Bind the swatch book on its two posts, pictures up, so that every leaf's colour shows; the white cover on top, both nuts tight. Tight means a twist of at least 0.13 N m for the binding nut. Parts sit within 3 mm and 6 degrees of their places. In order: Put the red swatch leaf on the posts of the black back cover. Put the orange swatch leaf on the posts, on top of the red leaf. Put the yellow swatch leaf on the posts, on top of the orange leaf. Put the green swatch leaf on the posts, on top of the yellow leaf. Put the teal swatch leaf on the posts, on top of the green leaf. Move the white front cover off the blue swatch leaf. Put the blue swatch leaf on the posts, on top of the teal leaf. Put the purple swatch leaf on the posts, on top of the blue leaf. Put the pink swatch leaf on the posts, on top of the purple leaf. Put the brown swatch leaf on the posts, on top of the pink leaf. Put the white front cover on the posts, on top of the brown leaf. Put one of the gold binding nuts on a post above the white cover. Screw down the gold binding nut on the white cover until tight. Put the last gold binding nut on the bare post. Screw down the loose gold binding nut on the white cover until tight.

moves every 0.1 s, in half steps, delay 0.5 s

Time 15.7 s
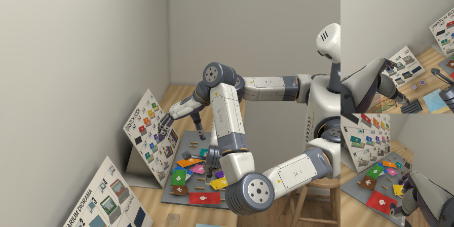C525 R528725587493598517511483598040t515509615i515585616m506543574r490540566l479539560e552653624 L503650531500600500598500480096t515512623i521394624m504394625r487393622l472396602e542659469

R553528445445522463500e506538543
R558520437441526460500e509540549
R555508431437530460500e512546547
R549494426434534458500e517550554
R537478425430540457500e521552556
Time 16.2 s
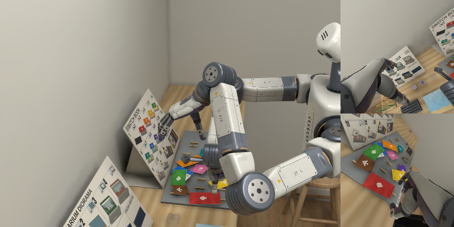C525 R537733578514598489519509598040t515509615i515585616m506543574r490540566l479539560e553658631 L503650531500600500598500480096t515512623i521394624m504394625r487393622l472396602e542659469

R521462426428548457500e526556561
R498446432428556457500e532560561
R475436443428564457500e540562566
R451432463432570457500e546562567
R429438489438576456500e554564567
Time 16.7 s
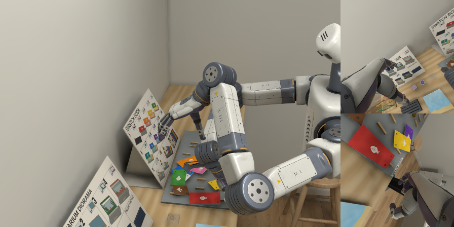C525 R551735560533570437551543575040t515509615i515585616m506543574r490540566l479539560e556669643 L503650531500600500598500480096t515512623i521394624m504394625r487393622l472396602e542659469

R406448513442582454500e560564566
R388464538448586451500e565562560
R377478553459588448500e562554550
R368490558466590439500e553548535
R371496546472584429500e537538517
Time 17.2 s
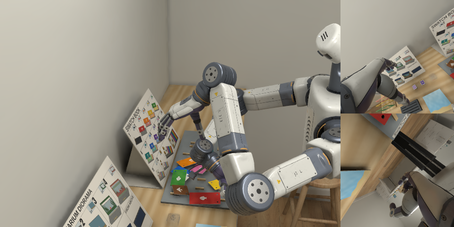C525 R546718544504513401590543509040t515509615i515585616m506543574r490540566l479539560e565683658 L503650531500600500598500480096t515512623i521394624m504394625r487393622l472396602e542659469

R387504528479574422500e518530498
R407510509482562418500e503522484
R428520499482554414500
R448532493484546410500
R473544489487540406500
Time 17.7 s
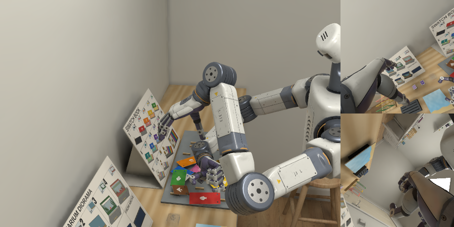C525 R514711555436494424576493436040t515509615i515585616m506543574r490540566l479539560e577695668 L503650531500600500598500480096t515512623i521394624m504394625r487393622l472396602e542659469

R497552488489536405500e493516471
R520556482491530403500e497518470
R544556478493522405500e497518470
R561548476496516409500e495514471
R570540482504512416500e494512475
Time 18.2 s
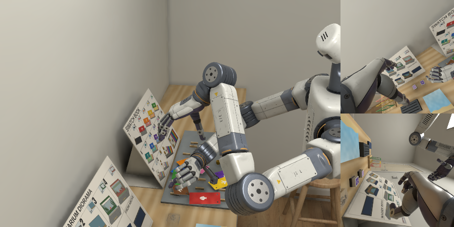C525 R494717558420543458516448416040t515509615i515585616m506543574r490540566l479539560e576698663 L503650531500600500598500480096t515512623i521394624m504394625r487393622l472396602e542659469

R567526496513506429500e492506477
R557514511519498444500e494504481
R542502528524490460500e495502486
R528494545527484472500e495500489
R519488556528480483500e495498493
